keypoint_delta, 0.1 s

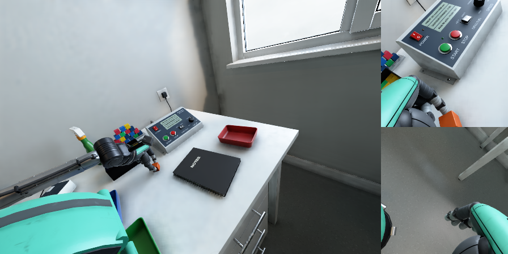R 239 600 -339, -24 94 -23, 67 33 66, 96, tips 15 -12 123, 21 106 124, 4 106 125, -13 107 122, -28 104 102. L -255 349 392, 10 99 8, 13 7 -99, 11, tips 15 -28 124, 16 -64 125, 6 -43 70, -10 -40 62, -21 -39 56. Base. Head 48 15. Camera 1117, -14 48 87, 96 28 0

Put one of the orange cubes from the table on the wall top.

R500500500t500500500 L500493500499500511502501490t501487497i502512496m500500497r500500497l501500498 E500501
